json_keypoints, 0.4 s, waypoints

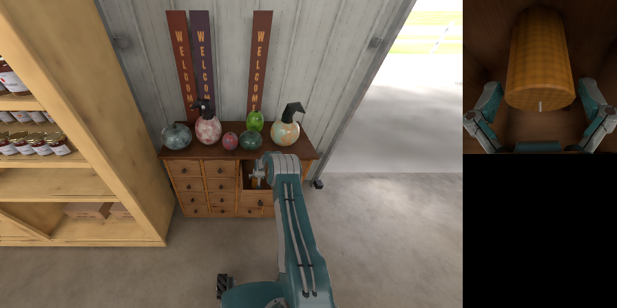R 703 -6 674, 36 0 -93, 2 100 0, 70. Base. Head 0 42. Camera 27 155 1490, 74 0 -67, 0 -100 0
{"arm": {"points": [659.4, -5.8, 785.9, 702.2, -51.4, 674.0, 704.2, 38.6, 674.4]}, "base": [0.0, 0.0, 0.000], "head": [-0.001, 0.732]}

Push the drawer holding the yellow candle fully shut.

{"arm": {"points": [657.9, -5.9, 869.6, 701.0, -31.5, 757.7, 702.2, 18.5, 757.9]}, "base": [0.1, 0.0, 0.000], "head": [0.001, 0.733]}
